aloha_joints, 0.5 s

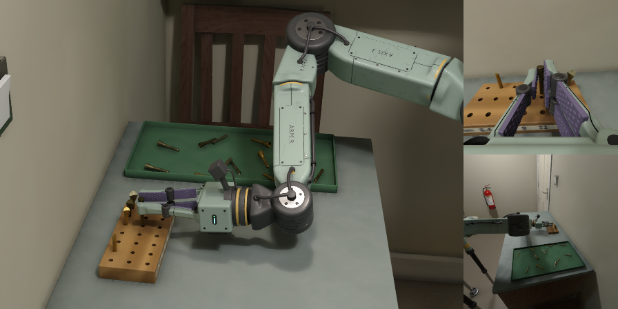R joints 27 99 -116 120 3 -93 -60, 825 173 70, 99 -6 -10, -7 -100 -4, 8. Torso joints 600. Base. Camera 635 1270 790, 4 -87 -49, -100 -7 4
[0.464, 1.734, -2.021, 2.096, 0.059, -1.621, -1.055, 0.07, 0.600, 0.000, 0.000, 0.000]

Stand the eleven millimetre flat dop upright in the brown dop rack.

[0.459, 1.739, -2.032, 2.094, 0.061, -1.620, -1.044, 0.00, 0.599, 0.000, 0.000, 0.000]
